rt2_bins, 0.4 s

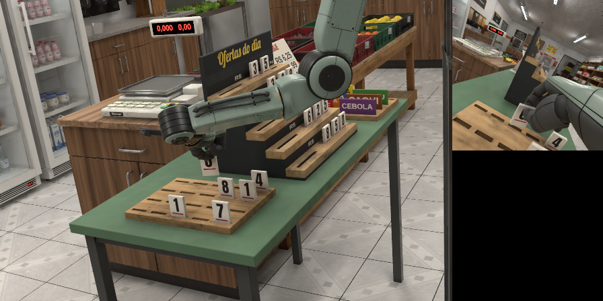R 517 -14 893, 13 -40 -91, -22 -91 36, 0, tips 24 67 141, 28 88 151, 7 42 110, -13 46 71. Base. Camera 19 1319 1391, 30 -90 -32, -95 -27 -13

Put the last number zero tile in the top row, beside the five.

0 114 92 168 131 129 154 255 128 128 128 128 128 128 128 128 128 128 128 128 128 128 128
